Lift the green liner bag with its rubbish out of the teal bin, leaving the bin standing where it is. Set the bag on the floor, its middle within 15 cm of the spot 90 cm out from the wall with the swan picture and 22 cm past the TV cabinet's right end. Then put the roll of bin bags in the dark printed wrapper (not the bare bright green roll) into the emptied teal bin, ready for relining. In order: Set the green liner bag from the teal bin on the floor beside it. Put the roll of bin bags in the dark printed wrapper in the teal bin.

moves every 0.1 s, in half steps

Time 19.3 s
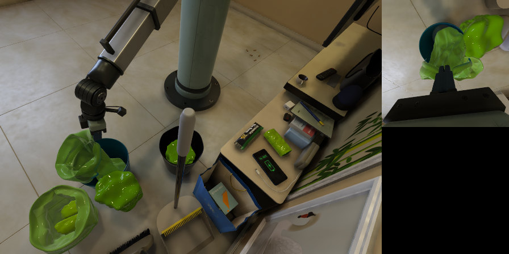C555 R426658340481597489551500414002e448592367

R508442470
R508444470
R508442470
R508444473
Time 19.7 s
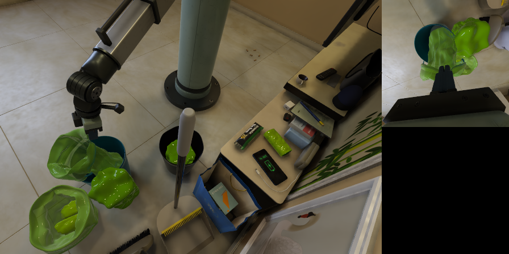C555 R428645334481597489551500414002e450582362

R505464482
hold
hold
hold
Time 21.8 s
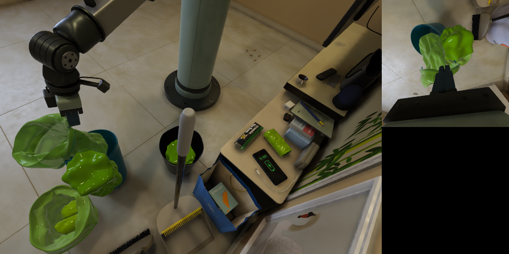C555 R425618330481598489551500414002e447558358

hold
hold
hold
hold
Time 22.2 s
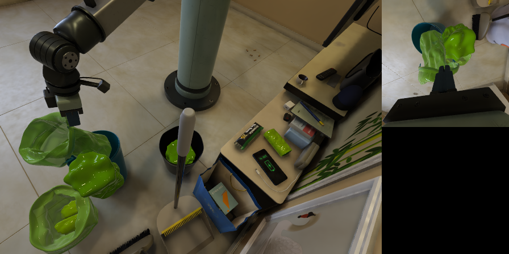C555 R425618329481597489551500414002e447558358

hold
R513538502
R525574503
R523586503
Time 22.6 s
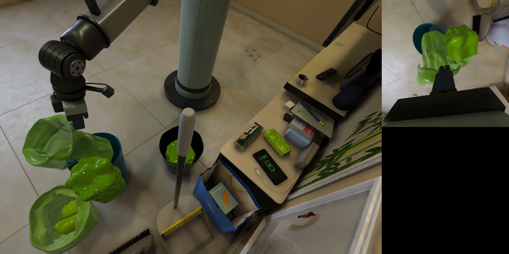C555 R427623330481597489551500414002e449564358

R508550503
R500444500
R499334499
R499338501
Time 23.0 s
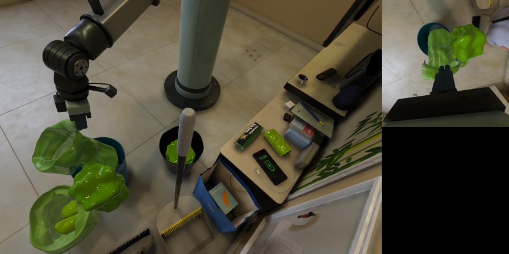C555 R429617330481597488551500414002e450556358

R499504501
R500642500
R500566500
R500396500
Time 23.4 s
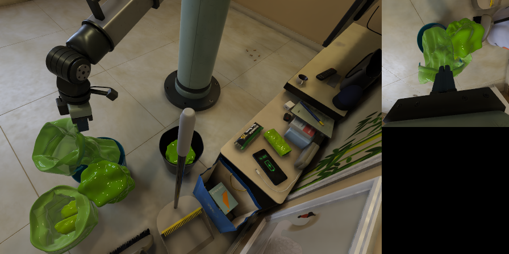C555 R428624330481597489551500414002e450563358

R501328501
R501474501
R500628500
R499648499
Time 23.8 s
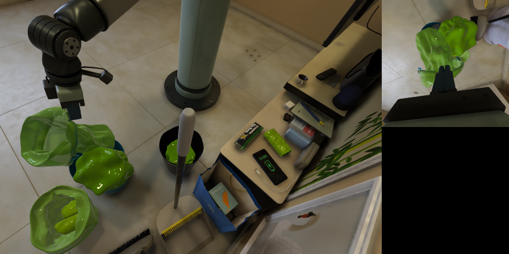C555 R429616330481597489551500414002e450556359

R500566500
hold
hold
hold
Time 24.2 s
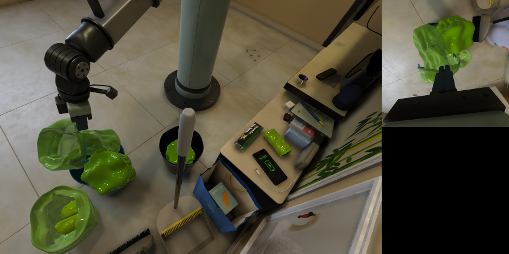C555 R429624330481597489551500414002e450563358

hold
hold
hold
hold
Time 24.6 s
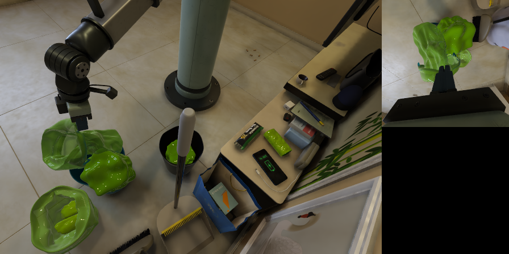C555 R429624330481597489551500414002e450563358

hold
hold
hold
hold
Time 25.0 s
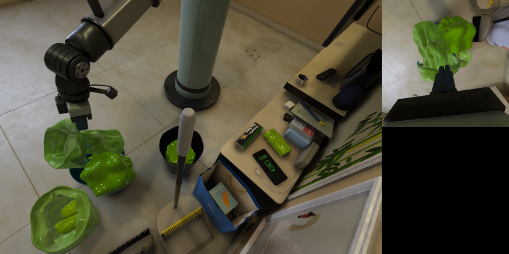C555 R429624330481597489551500414002e450563358

hold
hold
hold
hold
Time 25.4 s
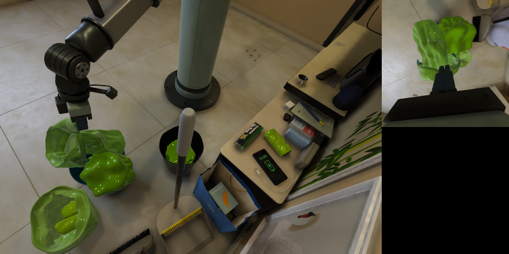C555 R429624330481597489551500414002e450563358

hold
hold
R500496500
R499468499
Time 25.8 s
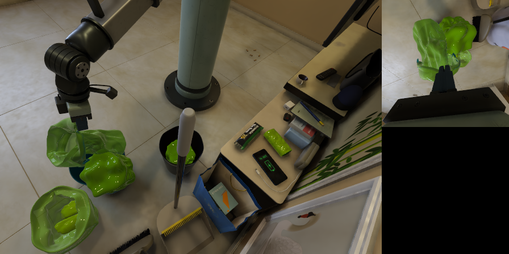C555 R429624330481597489551500414002e450563358

R499436496
R500418494
R499420493
R499418493
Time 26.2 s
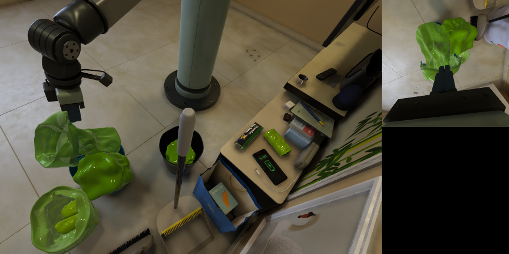C555 R428610329481597489551500414002e450550358

R499418493
R500416494
R497422494
R499452496
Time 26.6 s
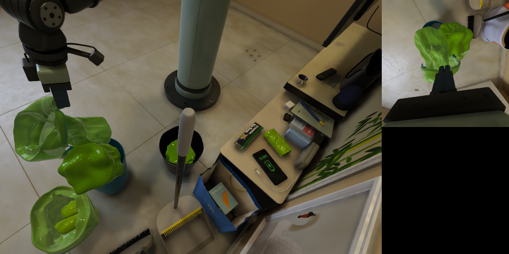C555 R428593328481597489551500414002e450536357

hold
hold
hold
hold
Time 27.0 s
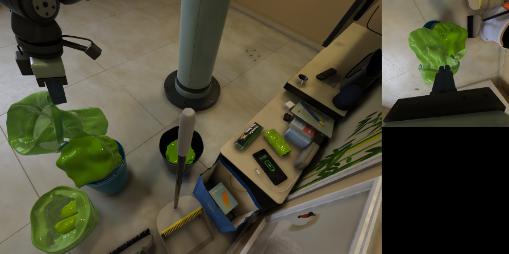C555 R428591327481597489551500414002e450533356

hold
hold
hold
hold
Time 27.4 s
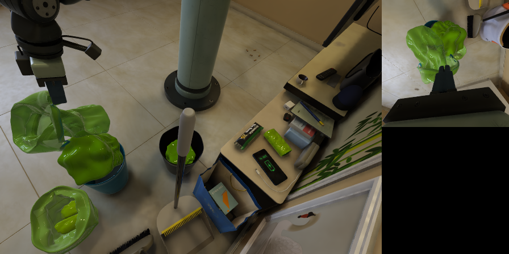C555 R428591327481597489551500414002e450533356

hold
hold
hold
hold
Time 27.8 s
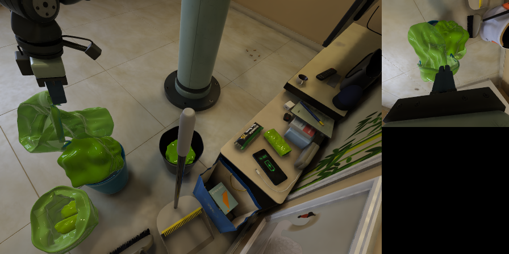C555 R428591327481597489551500414002e450533356

hold
hold
hold
hold
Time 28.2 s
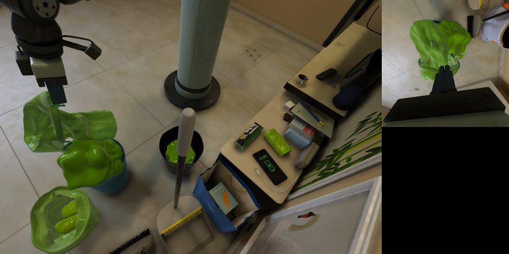C555 R428591327481597489551500414002e450533356

hold
hold
hold
hold
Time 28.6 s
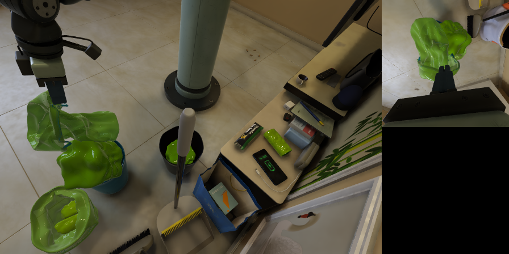C555 R428591327481597489551500414002e450533356

hold
hold
hold
hold
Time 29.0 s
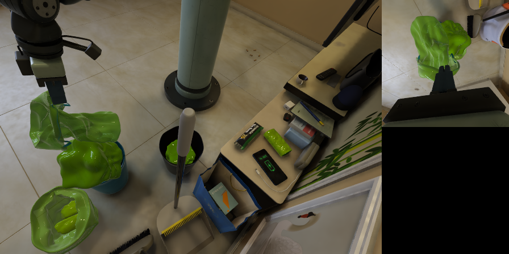C555 R428591327481597489551500414002e450533356

hold
hold
hold
hold
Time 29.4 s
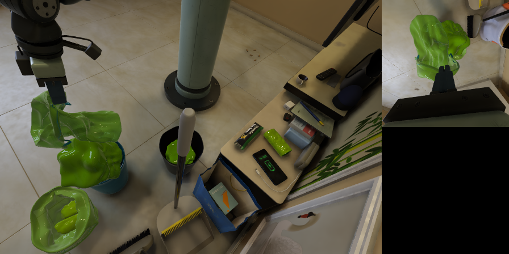C555 R428591327481597489551500414002e450533356

hold
hold
hold
hold
